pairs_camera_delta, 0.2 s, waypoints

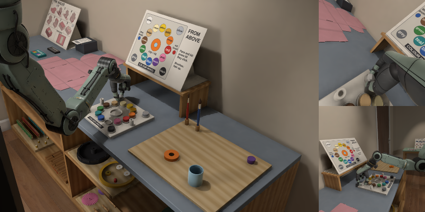R -201 -52 1634, 0 84 55, 37 -51 78, 13, tips 19 34 148, 20 78 150, 8 54 75, -13 52 68. Base. Camera 831, 2 -86 -51

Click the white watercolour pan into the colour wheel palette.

position x=+0 y=+2 z=+1 rotation rx=-0.2 ry=+0.7 rz=+0.4 grip=-13 thumb thumb_x=+0 thumb_y=-1 thumb_z=+0 index index_x=+0 index_y=-1 index_z=+0 ring ring_x=+0 ring_y=+0 ring_z=+0 | base forward=+0 left=+0 turn_left=+0.0
